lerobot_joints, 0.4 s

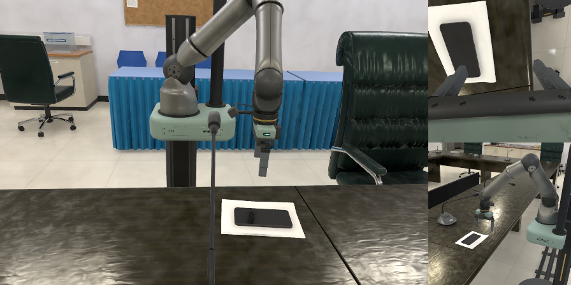R joints -75 42 -52 117 49 45 88, 411 252 873, 0 0 -100, -100 8 0, 110. Torso joints 519. Camera 1160 68 1239, -92 6 -38, 5 100 4
{"j1.pos": -75.1, "j2.pos": 42.2, "j3.pos": -51.6, "j4.pos": 117.5, "j5.pos": 48.6, "j6.pos": 44.6, "j7.pos": 87.7, "grip.pos": 100, "t1.pos": 518.8}

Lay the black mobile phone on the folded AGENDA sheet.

{"done": true}
